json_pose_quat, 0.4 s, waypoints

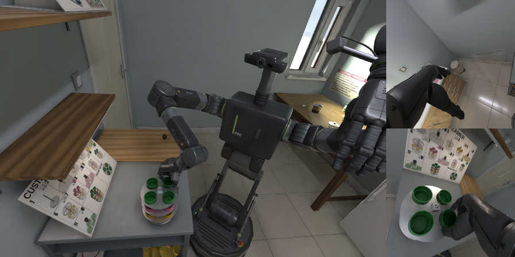R 438 -188 163, 0 0 -100, 11 -99 0, 28, tips 16 16 124, 15 75 125, 7 45 63, -10 43 56, -22 42 51. L 421 245 579, 0 0 -100, -100 0 0, 96, tips 15 12 123, 21 -106 124, 4 -106 125, -13 -107 122, -28 -104 102. Base. Camera 823 132 783, -72 -42 -56, -55 83 9
{"right": {"position": [0.438, -0.188, 0.163], "rotation": [0.000, 0.999, 0.053, -0.002], "gripper": 0.028, "thumb": [0.016, 0.016, 0.124], "index": [0.015, 0.075, 0.125], "middle": [0.007, 0.045, 0.063], "ring": [-0.010, 0.043, 0.056], "little": [-0.022, 0.042, 0.051]}, "left": {"position": [0.421, 0.245, 0.579], "rotation": [0.001, -0.706, 0.708, 0.000], "gripper": 0.096, "thumb": [0.015, 0.012, 0.123], "index": [0.021, -0.106, 0.124], "middle": [0.004, -0.106, 0.125], "ring": [-0.013, -0.107, 0.122], "little": [-0.028, -0.104, 0.102]}, "base": [0.000, 0.000, 0.000]}

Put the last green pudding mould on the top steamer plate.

{"right": {"position": [0.438, -0.188, 0.162], "gripper": 0.035, "thumb": [0.015, 0.011, 0.124], "index": [0.015, 0.081, 0.126], "middle": [0.007, 0.045, 0.064], "ring": [-0.010, 0.042, 0.056]}, "left": {"position": [0.421, 0.246, 0.579]}}
